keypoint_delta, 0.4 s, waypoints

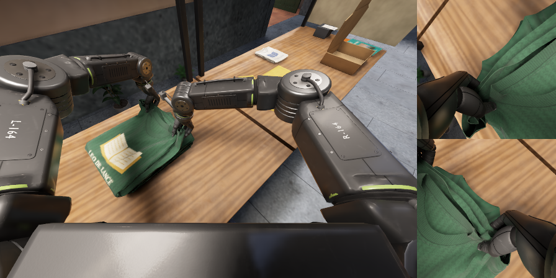R -136 464 335, -55 74 -38, 41 64 65, 2, tips 13 32 105, 17 46 106, 3 46 105, -11 40 103, -23 41 92. L -278 464 471, -49 77 -41, -50 -64 -59, 2, tips 16 -32 105, 18 -47 106, 4 -46 105, -11 -42 103, -23 -42 92. Base. Head 0 56. Camera 1382, 0 83 56, 100 0 0

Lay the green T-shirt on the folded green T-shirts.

R502503502502503503498497497t502521491i499487495m501495497r501499499l500500500 L501503503504503501499498496t499481492i499512495m500506497r500501499l500500500 B500500500 E501500
